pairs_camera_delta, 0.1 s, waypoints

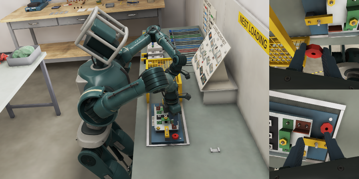R 202 161 1368, 15 82 55, 35 48 -80, 41. L 180 -15 1559, -31 69 66, -43 52 -74, 32. Base. Camera 986, -11 -84 -52

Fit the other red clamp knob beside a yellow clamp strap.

R: position x=+7 y=+45 z=-12 rotation rx=-1.3 ry=+3.6 rz=+5.1 | L: position x=+6 y=+49 z=+25 rotation rx=-0.2 ry=-0.5 rz=-0.4 grip=-32 | base forward=+0 left=+0 turn_left=+0.0
